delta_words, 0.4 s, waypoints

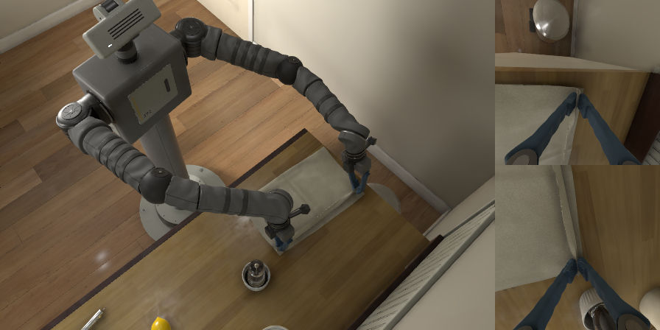R 100 1282 378, 12 98 -16, 57 -20 -80, 2. L 382 1281 583, 23 92 -33, 54 -40 -74, 1. Camera 1315, -1 88 47, 100 1 0

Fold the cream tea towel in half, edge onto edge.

R right 3 down 11 near 5 tipaway 0 close 1 L right 4 down 11 near 5 tipaway 0 close 1
